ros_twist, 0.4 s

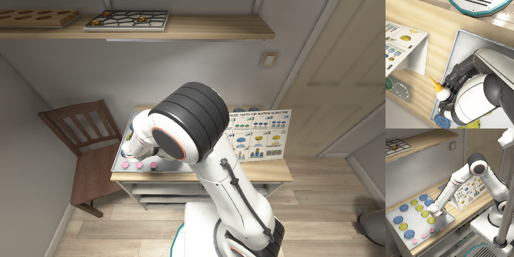R 506 218 153, 88 -43 -21, -31 -19 -93, 27, tips 21 40 177, 33 89 178, 9 89 178, -15 60 84, -31 58 76. Base. Head 0 50. Camera 17 158 828, 64 0 -77, 0 -100 0

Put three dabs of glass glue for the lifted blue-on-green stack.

twist: {linear: {x: -0.132, y: 0.003, z: -0.043}, angular: {x: 0.41, y: -0.29, z: -0.27}}
gripper: {position: 0.012}
thumb: {thumb_x: 0.000, thumb_y: 0.000, thumb_z: 0.000}
index: {index_x: 0.000, index_y: 0.000, index_z: 0.000}
middle: {middle_x: 0.000, middle_y: 0.000, middle_z: 0.000}
ring: {ring_x: 0.000, ring_y: 0.000, ring_z: 0.000}
little: {little_x: 0.000, little_y: 0.000, little_z: 0.000}
cmd_vel: {linear: {x: 0.000, y: 0.000}, angular: {z: 0.000}}
head: {pan: 0.00, tilt: 0.00}
